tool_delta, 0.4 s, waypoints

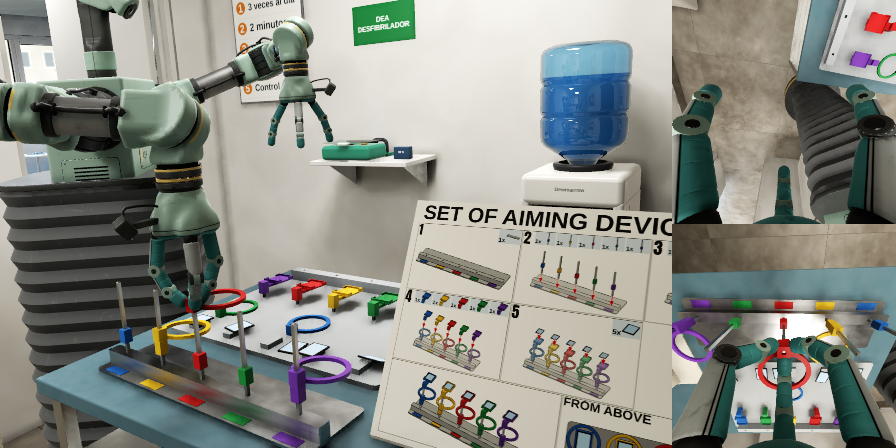R -212 257 769, 0 100 -1, -40 1 92, 14, tips 0 -15 146, 13 8 146, -12 7 146. L -92 100 1436, 0 100 0, 6 0 -100, 142, tips 0 82 147, 71 -41 147, -71 -41 147. Base. Camera 407, -1 21 98, 100 6 0

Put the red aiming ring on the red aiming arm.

R497500551502503500487t500508496i490493494m507496496 L500500500 B500500500
